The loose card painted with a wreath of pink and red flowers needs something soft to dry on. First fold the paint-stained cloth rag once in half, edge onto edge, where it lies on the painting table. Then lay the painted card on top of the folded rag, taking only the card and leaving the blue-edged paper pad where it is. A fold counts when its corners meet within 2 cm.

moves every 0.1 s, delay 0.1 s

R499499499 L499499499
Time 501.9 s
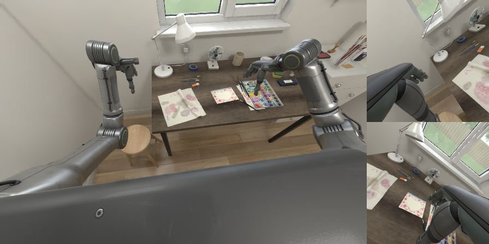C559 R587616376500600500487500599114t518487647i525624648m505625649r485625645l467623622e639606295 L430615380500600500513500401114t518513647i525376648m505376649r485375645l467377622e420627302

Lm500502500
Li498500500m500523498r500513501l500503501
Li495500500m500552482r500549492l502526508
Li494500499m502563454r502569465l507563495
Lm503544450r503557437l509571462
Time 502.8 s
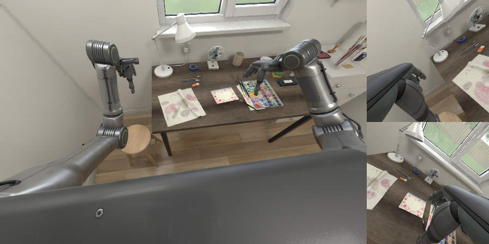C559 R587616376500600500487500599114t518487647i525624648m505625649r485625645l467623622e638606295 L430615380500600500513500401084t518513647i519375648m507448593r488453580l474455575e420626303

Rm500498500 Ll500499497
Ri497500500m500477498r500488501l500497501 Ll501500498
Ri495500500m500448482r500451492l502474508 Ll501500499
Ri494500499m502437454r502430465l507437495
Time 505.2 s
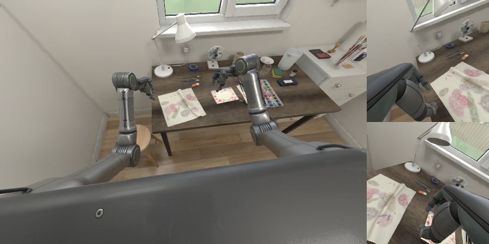C559 R546640397486599494472502596027t518523648i519584649m507551587r488547578l475547570e592631309 L451644383528596503513499401026t518476648i519417649m507449587r488452577l474454570e432640286

R452539519500496504500 L520539500502499490500i499495500
R458538515500497504500i500502500 L517536499501500491500
R463537511500497503500 L515533499501500493500i500499500
R470534507 L512528499
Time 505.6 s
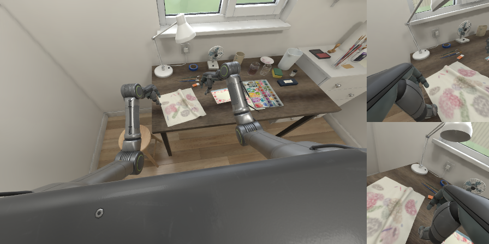C559 R531653403482598492467502594031t518522647i518589649m507552588r488548579l474547571e576634310 L458657384538592504514499401032t518478648i518410649m507448588r488452578l474454570e437644279

R476531504 L510525498
R483527502 L508520498
R488524499 L506517498
R492518498 L504512498
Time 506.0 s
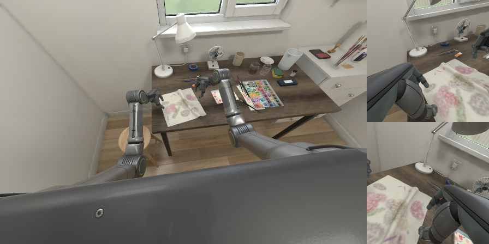C559 R523664405481598492465502594031t518522647i518590649m507552588r488548579l474547571e568636309 L462665384540591505513499401032t518479648i518410649m507448588r488452578l474454570e440646275

R496512497 L503508499
R498507498 L502504499
L501502499
hold
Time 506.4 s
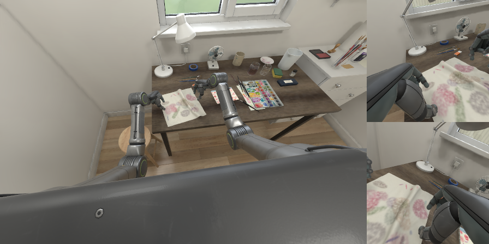C559 R522668404481598492466501594031t518522647i518590649m507552588r488548579l474547571e566638307 L463668383540591505514499401032t518479648i518410649m507448588r488452578l474454570e441646274

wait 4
R500498498 L499498498
R499497498
hold
hold
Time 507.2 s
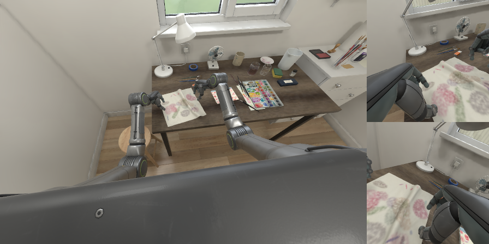C559 R522668404481598492466501594031t518522647i518590649m507552588r488548579l474547571e566638306 L463668383540591505514499401032t518479648i518410649m507448588r488452578l474454570e441646273

hold
R500503499 L500503499
R500509499 L500509499
R499518499 L500517499
R499524499 L499524500
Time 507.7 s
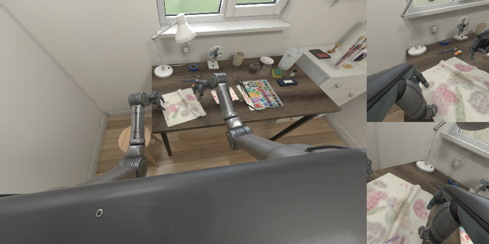C559 R522669404481598492466501594031t518522647i518590649m507552588r488548579l474547571e565638306 L463669383540591505514499401032t518479648i518410649m507448588r488452578l474454570e441647273

R499525499 L499525500
R499523499 L499523500
R500517499 L500517499
R500511498 L500511499
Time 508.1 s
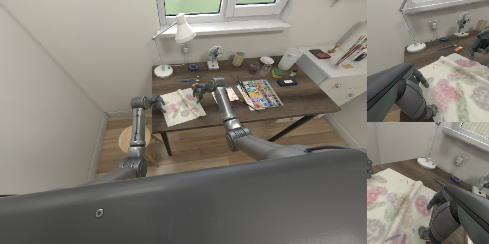C559 R521677404481598492466501594031t518522647i518590649m507552588r488548579l474547571e565639305 L463677384540591505513499401032t518479648i518410649m507448588r488452578l474454570e441647272

R500506498 L500506499
hold
hold
hold
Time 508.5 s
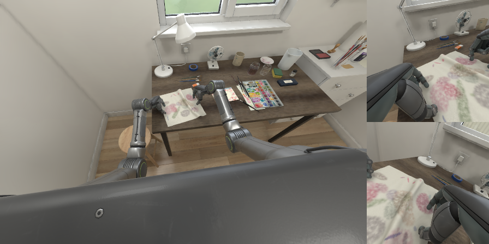C559 R521680404481598492466501594031t518522647i518590649m507552588r488548579l474547571e564640304 L463680384540591505513499401032t518478648i518410649m507448588r488452578l474454570e441648271

Rt500500501
hold
R500502499 L500502499
R500503499 L500503499t500499499
R500504499i500499501
hold
Rt500499500
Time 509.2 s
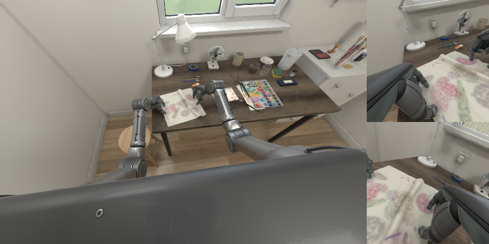C559 R521680405481598492466501594031t518522648i518590649m507552588r488548579l474547571e564640305 L462680384540591505513499401032t518478648i518410649m507448588r488452578l474454570e441648272

hold
hold
R500498499i499501500 Lt499499501
R500494499 L500503499
R500494500 Li499500501
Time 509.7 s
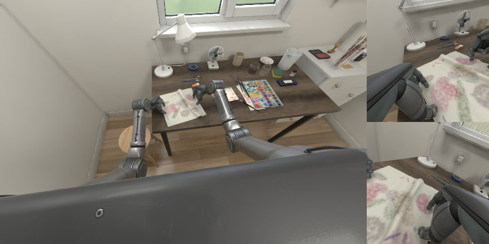C559 R521680405481598492466501594032t518521648i518589650m507552588r488548579l474547571e564640304 L462680384540591505514500401031t518478648i518411649m507448588r488452578l474454570e441648272

R499496501
R499501501
R499506501
R499506500 Li500499500
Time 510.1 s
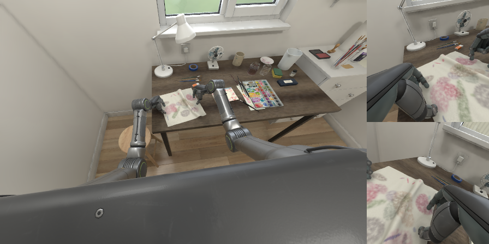C559 R521679405481598492466501594032t518521648i517590650m507552588r488548579l474547571e564640305 L462680384540591505513500401031t518478648i518411650m507448588r488452578l474454570e441648272

hold
R500503499i500501500 Li500499500
hold
Rt500502500i500497500 Lt499497500i500503500
Rt500506500i500494500 Lt500494500i500506500
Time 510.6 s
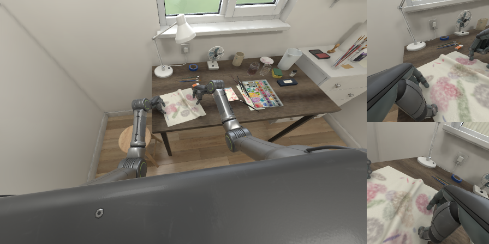C559 R521680406481598493466500594031t518521648i518588649m507552588r488548579l474547571e564640305 L462680384540591505514500401031t518478648i518411650m507448588r488452578l474454570e440648272

hold
Rt500505500i500494500 Lt500493499i500507499
Rt500505500i500494500 Lt499494499i500508499
Rt500505500i500494500
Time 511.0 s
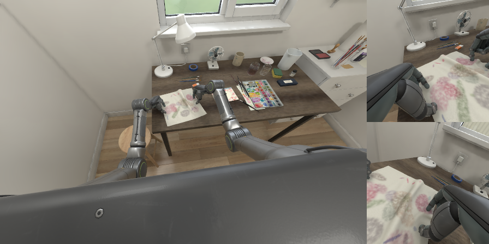C559 R521680406481598493466500594024t518526648i518584650m507552588r488548579l474547571e564639305 L462680384540591505514500401025t519474648i518415649m507448588r488452578l474454570e441648272

Rt500505500i500493500 Lt499496500i500505500
Rt499506500i500493500 Lt499496500i500505500
Rt499506499i500493499 Lt499496500i500506500
Rt500506499i501492499 Lt499495500i500507500
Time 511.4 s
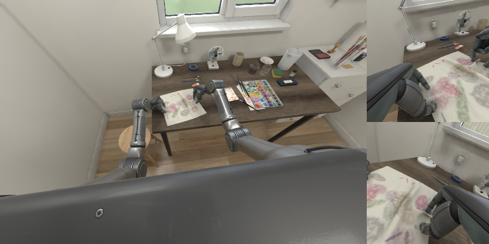C559 R521680406481598493466500594015t518532648i518578650m507552588r488548579l474547571e564639305 L462680384540591506514500401020t519470648i518418650m507448588r488452578l474454570e441648272

Rt500505500i501493500 Lt499495500i500507500
Lt499495500i500508499
Rt500504500i500495500 Lt499495500i500510499
Rt500506500i501493500 Lt499495500i500509499
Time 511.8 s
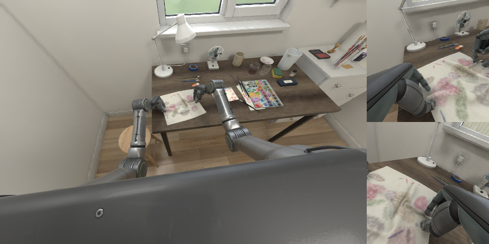C559 R521680406481598493466500594007t518537648i519570650m507552588r488548579l474547571e564639305 L462680384540591506514500401011t519465648i518425650m507448588r488452578l474454570e441648272

Lt499495500i501506500
Rt500506500i501493500 Lt499494500i501506500
Rt500506500i501493499 Lt499494499i501506500
Rt500507500 Lt499492499i501506500
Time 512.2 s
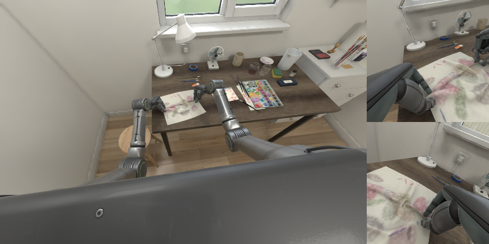C559 R521680406481598492466501594000t518542649i520563650m507552588r488548579l474547571e564639305 L462680384540591505513499401004t519462649i519434650m507448588r488452578l474454570e440648272

Rt499508499i500496499 Lt499492499i501506499
Rt499509499i500496499 Li501506498
Rt499511499 Lt498493499i500505499
Rt500509498i500498499 Lt498492499
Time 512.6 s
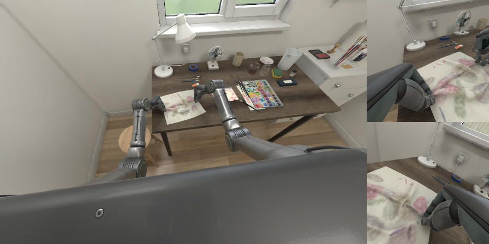C559 R521680406481598492466501594000t518544650i520562650m507552588r488548579l474547571e564639306 L463680384541591505513499401000t520459649i520440649m507448588r488452578l474454570e440648272

Rt502522492i503483494m500500498r500500498l501500498 Lt498491499
Rt503536484i506469485m500500496r500500496l501500497 Lt498490498
Rt505546477i508459477 Lt498489498
Ri508461477m500500496r500500496l501501497 Li500501500
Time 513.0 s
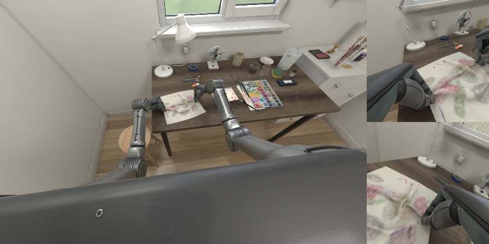C559 R521680406481598492466501594000t518545650i520560649m507552585r488548576l475547569e564639306 L463680384541591505513499401000t520457650i520439649m507448588r488452578l474454570e440648272

Rm500500496r500500497l501501497 Lt500478492i503515494m500500498r500500498l501500499
Rm500500496r500500497l501501497 Lt502464484i506530486m500500496r500500496l501499497
Rm500500496r500501497l500500497 Lt503454477i508539478
Rm500500496r500501497l500500497 Lm500500496r500500496l501499497
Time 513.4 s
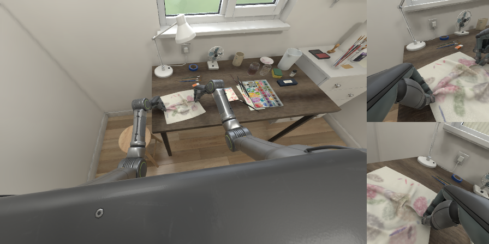C559 R521680406481598492466501594000t518546650i520560649m507552580r488548572l475548565e564639306 L463680384541591505513499401000t520456650i520439649m507448585r488452576l475453568e440648272

Rr500501497 Lm500500496r500500497l501499497
Rm500501497r500501497l500501498 Lm500500496r500500497
Rl500501498 Lm500500496r500499497l500499497
Rm500501498r499501498 Lm500500496r500499497
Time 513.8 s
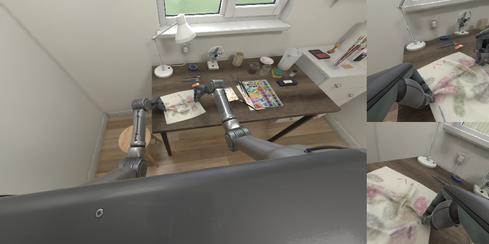C559 R521680406481598492466501594000t518546650i520560649m507553576r489549568l475548562e564639306 L463680384541591505513499401000t520456650i520440649m507448580r488452572l475452565e440648272

Rr499501498l500501499 Lr500499497l500500497
Rr499502499 L500503498504500499500m500499497r500499497l500499497
L500502495511500497500
L500502493514500496500t503459480i507534481m500500499r500499500l500499500
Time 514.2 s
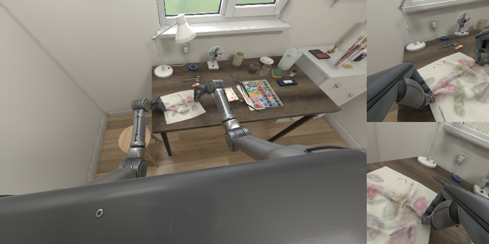C559 R521680406481598492466501594000t518546650i520560649m507553575r488551567l474549561e564639306 L463680384541591506513501401000t520455650i520440649m507447576r489451568l474451561e440648272

L500502494513500496500t500477490i503517492m500501505r500501502l501502503
L499502497t498499497i499494499m500499508r500501508l501502507
L498502499t498507499i498488500m500499509r500501506l500502505
L497501501502500499500t498508499i499487500m500501508
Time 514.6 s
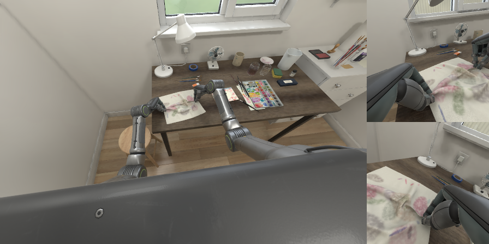C559 R521680406481598492466501594000t518546650i520560649m507553575r488551567l474550561e564639305 L463680383544588517513513402000t520455648i520436649m507447582r489452573l475453566e441651265

L497500502t498509500r500500502l500500502
L497500502t497508500i499497500m500501502r500500502
L497500502t497507501i500501500r499500502l500500502
Lt497505501r499500503l500500502
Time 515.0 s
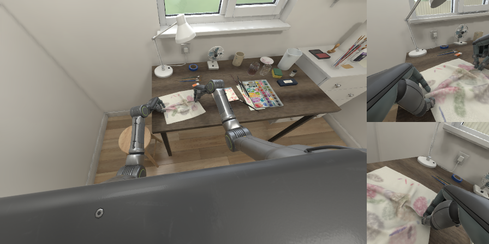C559 R521680405481598492466501594000t518546650i520560649m507553575r488551567l474550561e564639305 L462679384545587519514514402007t519462647i518426649m507448588r489452576l474453568e440651264

Li500501500
Lt496503501
Lt496502501l501501501
hold
Lt496501500
L499502500499500501500t496501500
L501501502495500502500
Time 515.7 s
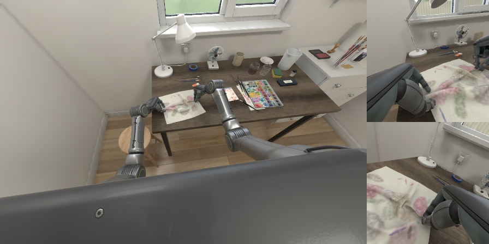C559 R521680405481598492466501594000t518546650i520560649m507553575r488551567l474550561e564639305 L462679385545587519514514402008t519464648i518427649m507448588r488452579l475454571e439651265

L502500503490500503500t495500500
L502502504486500504500
L501504504485500504500
L500504502489500503500t497499500
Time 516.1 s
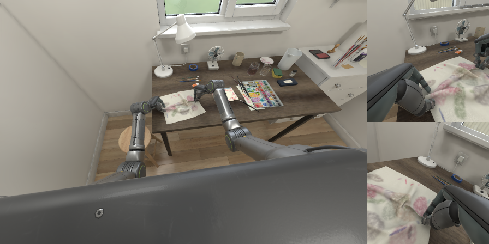C559 R521680406481598492466501594000t518546650i520560649m507553575r488551567l474550561e564639305 L462679385543589511514506401008t517464648i518427649m507448588r488452579l475454571e440649269

L499504501493500502500t499498500i500501500
L499503499t500494500i500504500
L499503497498500500500
L500503495498500500500t501494500i500505500
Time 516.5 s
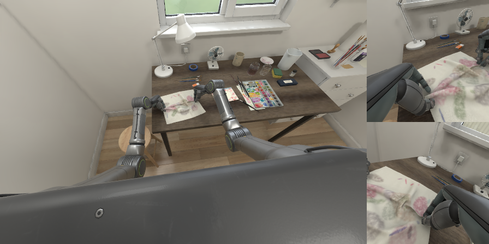C559 R521680406481598492466501594000t518546650i520560649m507553575r488551567l474550561e564639305 L462680386541591502514496401007t517462648i519428649m507448588r488452579l475454571e439646275

L500503494t501495500i501505500
L500503493t501495500i501505500
L500503494t500495500i500506500
L500503495t500495500i500506500
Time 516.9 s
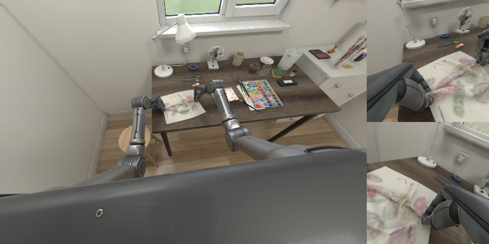C559 R521680405481598492466501594000t518546650i520560649m507553575r488551567l474550561e564639305 L462680384541591501514495401000t518455648i519432650m507448588r488452579l475454571e439647274

Lt500495500i501507499
Lt500493500i501508498
Lt501490497i502512497
Lt502476489i504527489m500500497r500500497l500499497
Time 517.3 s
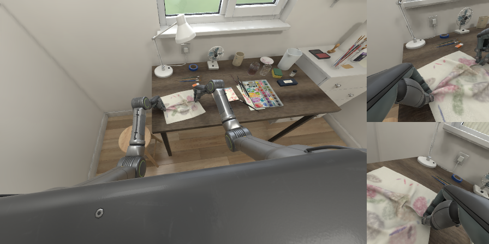C559 R521680405481598492466501594000t518546650i520560649m507553575r488551567l474550561e564639305 L462680384541591501514495401000t518452649i519434651m507448588r488452579l475454571e440647274

Lt504462481i508541480m500500496l501500497
Lt505457478i508543476m500500496r500500496l501499497
Lm500500496r500500497l501499497
L500503498m500500496r500500497l501499497
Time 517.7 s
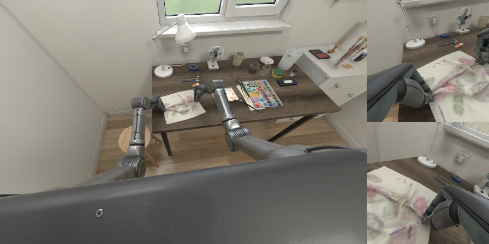C559 R521680405481598492466501594000t518546650i520560649m507553575r488551567l474550561e564639305 L462680384541591501513495401000t518452649i520437650m507448584r488452576l475453568e440647274

Lm500500496r500500497l500500497
L500503497503500499500m500500496r500499497l500500497
L499502496510500498500m500500496r500499497
L499501496515500497500t504461481i507537480m500500499
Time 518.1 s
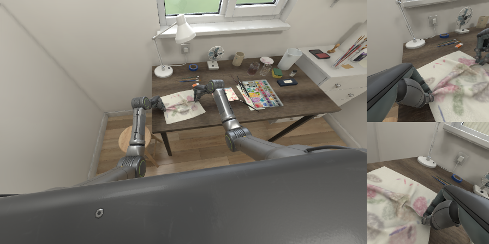C559 R521680405481598492466501594000t518546650i520560649m507553575r488551567l474550561e564639305 L462680384541591501513495401000t518452649i520437650m507448579r488452572l475452564e440647273

L498501496517500497500t502480491i503518492m500500504r500500502l501500502
L498501498514500497500t500504498i499494499m500501508r500501505l501501507
L498501501t500513499i499488499m500501509l500501506
L498500503t499514500i498487499m500500506l500501504
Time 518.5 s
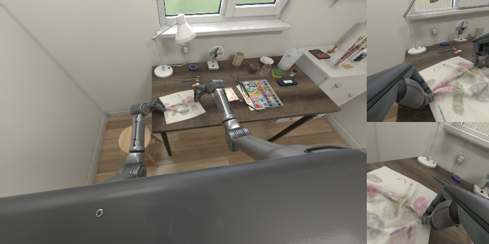C559 R521680406481598492466501594000t518546650i520560649m507553575r488551567l474550561e564639305 L462680383544588515513510401000t518453648i519435650m507449582r488452573l475453566e440650266

L498500503t499514500i499490500r500500502l500500502
L498500502t498510500i499497500m500499501r500500503
L498500502t498508501
L497500503497500501500r500500502
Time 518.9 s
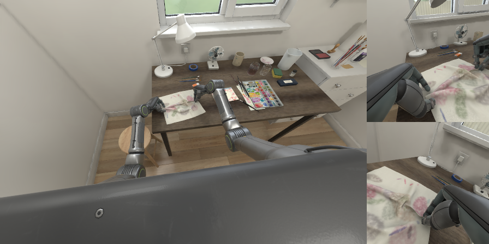C559 R521680405481598492466501594000t518546650i520560649m507553575r488551567l474550561e564639305 L462679385545587518513514402011t519464647i518423649m508448588r488452577l474454570e440651265

L497499504492500502500i500501500
L498501504487500504500t497503501
L498503503485500504500t497502501
L499504502487500504500t497500501
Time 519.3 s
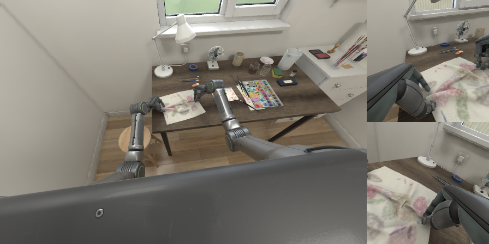C559 R521680405481598492466501594000t518546650i520560649m507553575r488551567l474550561e564639305 L461679386544589512513507401015t519468648i518424649m508448588r488453579l475453571e438649269

hold
L500503499t497498500i500502500
L501503497498500501500t499493499i500503500
L501503496498500500500t499492499
